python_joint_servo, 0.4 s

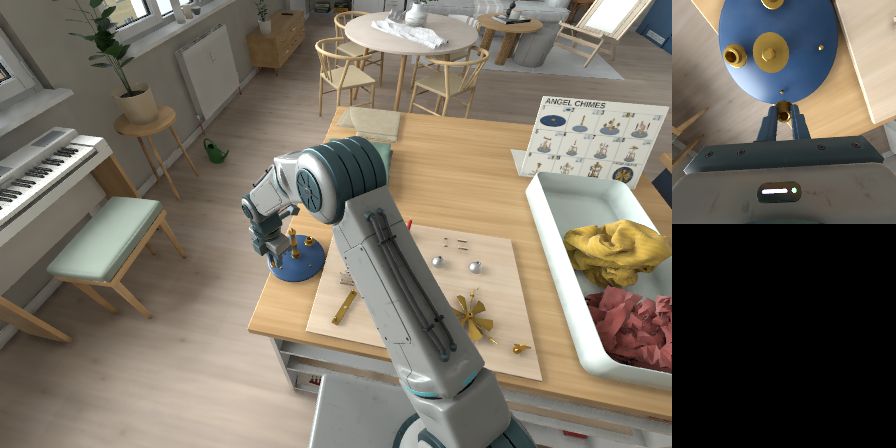R joints -40 52 9 87 -11 43 -96, 462 421 73, 0 0 -100, -50 -86 0, 19. Torso joints 613. Base. Head 10 48. Camera 1 164 783, 66 12 -74, 17 -99 0
arm.servo_j([-0.697, 0.902, 0.165, 1.514, -0.186, 0.743, -1.678])
arm.gripper.move(0.019)
torso.move(0.613)
base.move(0.000, 0.000, 0.000)
head.move(0.173, 0.839)

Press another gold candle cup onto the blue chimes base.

arm.servo_j([-0.681, 0.916, 0.167, 1.495, -0.189, 0.749, -1.693])
arm.gripper.move(0.000)
